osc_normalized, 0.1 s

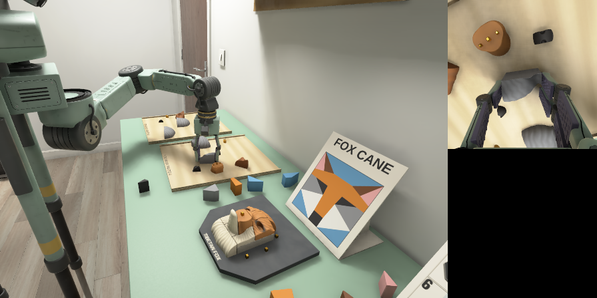R 615 -83 880, 0 0 -100, -81 59 0, 57. Base. Camera 216 -781 1311, 50 74 -45, 83 -55 2

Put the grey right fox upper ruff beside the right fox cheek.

[-0.005, -0.008, 0.075, 0.000, 0.001, -0.014, 0.19, 0.000, 0.000, 0.000]
